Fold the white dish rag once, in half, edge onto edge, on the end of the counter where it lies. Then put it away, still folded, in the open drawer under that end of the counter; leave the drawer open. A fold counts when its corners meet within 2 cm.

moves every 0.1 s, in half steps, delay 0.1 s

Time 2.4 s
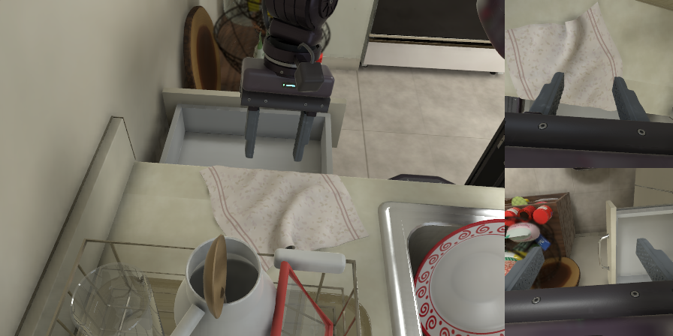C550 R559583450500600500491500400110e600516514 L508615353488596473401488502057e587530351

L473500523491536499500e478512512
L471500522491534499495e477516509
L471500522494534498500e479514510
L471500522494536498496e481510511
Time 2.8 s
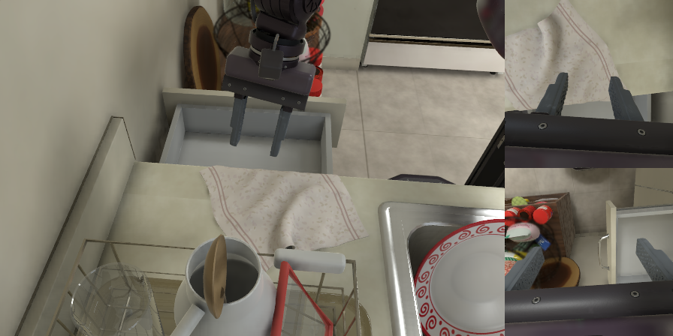C550 R560583449500600500491500400110e600516514 L502615357482594472405490529048e584532352

L474500521491536499500e482514510
L474500521491534499495e480518506
L473500523494534498500e480520506
L473500523494536498496e480518506
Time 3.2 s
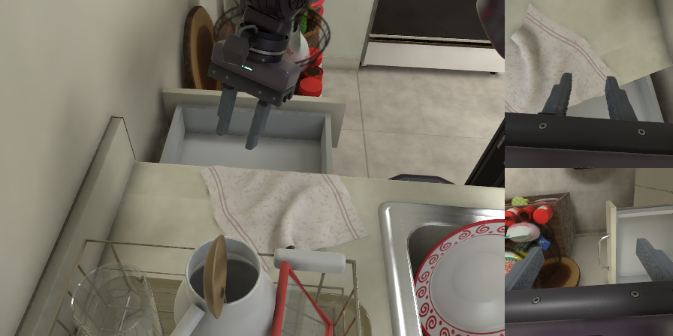C550 R560583449500600500491500400110e600516513 L495616362476593472416494554039e580534354

L474500521491536499500e480520506
L474500521491534499495e480522506
L473500523494534498500e478522507
L473500523494536498496e481522507
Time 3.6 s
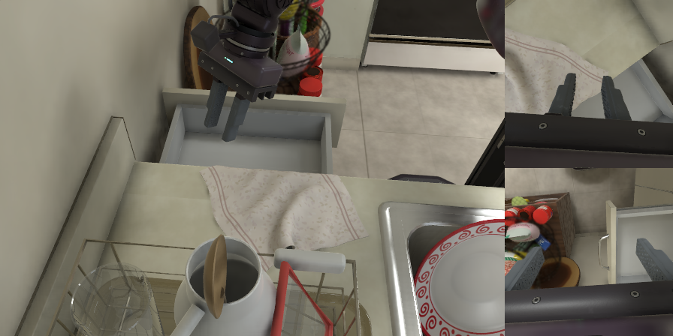C550 R559583449500600500491500400110e600516514 L489617367471592474433499575030e577538354

L473500523491536499500e481524507
L473500523492534497500e481526507
L481500519496526499500e484518506
Le491510503
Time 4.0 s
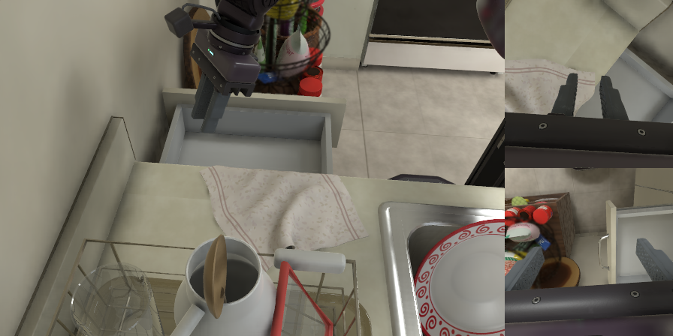C550 R559583449500600500491500400110e600516513 L482617371466591478455505589026e573543355

hold
hold
hold
hold
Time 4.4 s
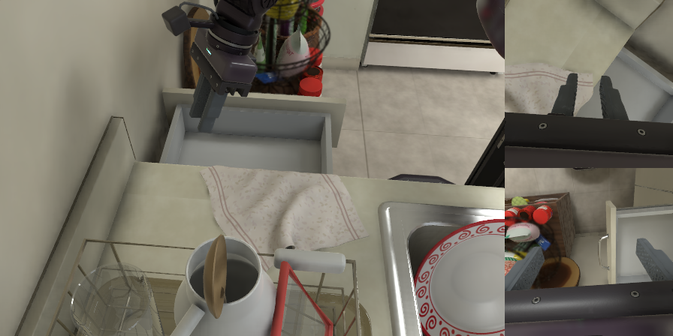C550 R559583449500600500491500400110e600516514 L482617372465591479457505590026e573544355

hold
L504496505
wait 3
R503500502
R503510502e497512498 L503508502e494514506
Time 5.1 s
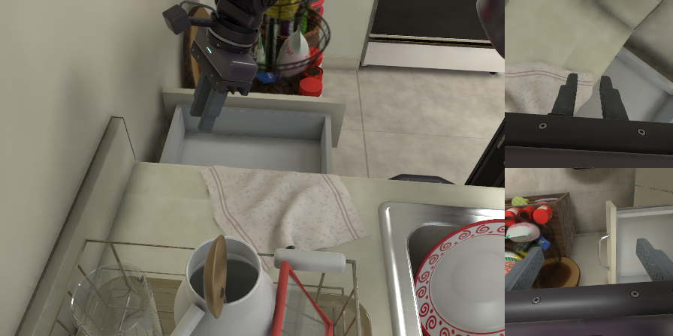C550 R560583449500600500491500400110e600516514 L482617372465591479457505590026e573543355

R503528502e497530498 L503526502e494532506
R503542502e497542498 L504542501e494544506
R502548501e493546500 L502548501e494548506
R502546501e493544500 L502544501e494544506
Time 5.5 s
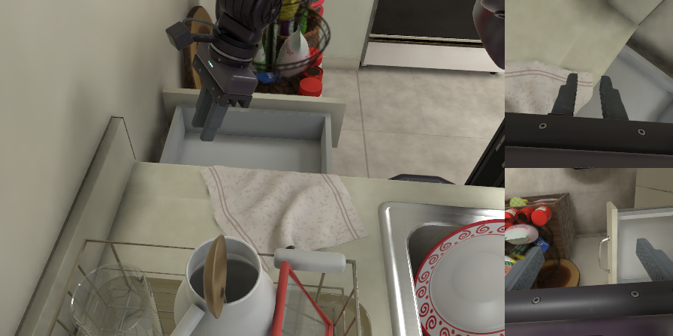C550 R560590449500600500491500400110e600522514 L482624372465591479457505590026e573549355

R503540502e497542498 L503538502e496542507
R505532503e503538495 L503530502e496540507
R503518502e504528493 L503516502e496532507
R503504502 L503502502
